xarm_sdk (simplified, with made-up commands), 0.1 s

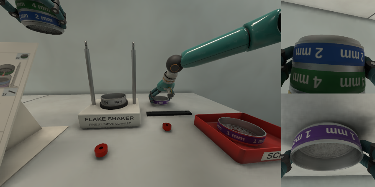R 675 -284 28, 56 -4 -83, 8 100 1, 92, tips 0 -57 146, 12 52 146, -12 53 147. L 613 179 355, 87 -2 -49, 1 100 -2, 92, tips 0 56 146, 12 -54 147, -12 -53 147. Base. Head -16 14. Camera 191 -26 201, 93 -27 -25, -28 -96 0
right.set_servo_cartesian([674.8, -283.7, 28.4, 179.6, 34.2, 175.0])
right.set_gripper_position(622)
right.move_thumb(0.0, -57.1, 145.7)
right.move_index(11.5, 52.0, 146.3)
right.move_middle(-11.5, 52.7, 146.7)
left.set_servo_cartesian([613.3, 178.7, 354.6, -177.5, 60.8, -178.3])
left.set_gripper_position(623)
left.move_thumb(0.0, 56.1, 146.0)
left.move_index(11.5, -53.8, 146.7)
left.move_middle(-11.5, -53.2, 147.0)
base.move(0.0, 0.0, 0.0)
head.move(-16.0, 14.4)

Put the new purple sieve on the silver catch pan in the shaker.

right.set_servo_cartesian([673.1, -283.0, 58.2, 179.5, 34.4, 174.9])
right.set_gripper_position(520)
right.move_thumb(0.0, -31.3, 144.7)
right.move_index(11.5, 31.0, 145.3)
right.move_middle(-11.5, 31.7, 145.6)
left.set_servo_cartesian([611.9, 178.8, 356.5, -177.5, 60.9, -178.3])
left.set_gripper_position(523)
left.move_thumb(0.0, 27.6, 144.3)
left.move_index(11.5, -29.9, 145.9)
left.move_middle(-11.5, -31.4, 146.2)
base.move(0.0, -0.1, 0.0)
head.move(-15.9, 14.4)
